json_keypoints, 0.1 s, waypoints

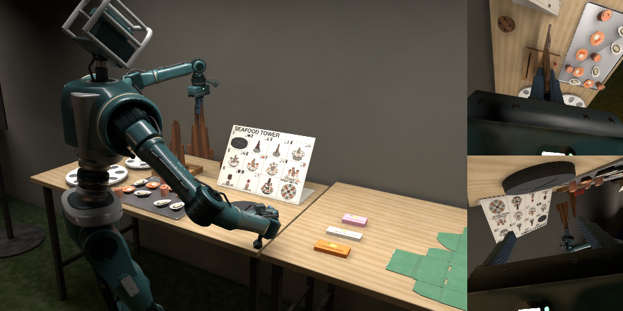R 472 -200 863, 30 94 -19, -95 30 0, 110. L 547 415 1094, 1 1 -100, -87 -50 -1, 6. Base. Camera -264 -1389 1543, 46 83 -32, 88 -48 0
{"right": {"points": [435.9, -312.6, 885.6, 533.5, -220.0, 862.8, 409.5, -180.6, 862.7]}, "left": {"points": [545.9, 414.5, 1213.6, 535.4, 408.9, 1093.5, 557.8, 421.8, 1093.7]}, "base": [0.0, 0.0, 0.000]}

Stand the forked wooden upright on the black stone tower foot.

{"right": {"points": [436.8, -313.4, 887.5, 534.5, -220.7, 865.2, 410.5, -181.5, 864.4]}, "left": {"points": [510.2, 382.4, 1215.6, 501.2, 377.9, 1095.6, 519.0, 387.6, 1095.6]}, "base": [-1.2, 0.3, 0.001]}
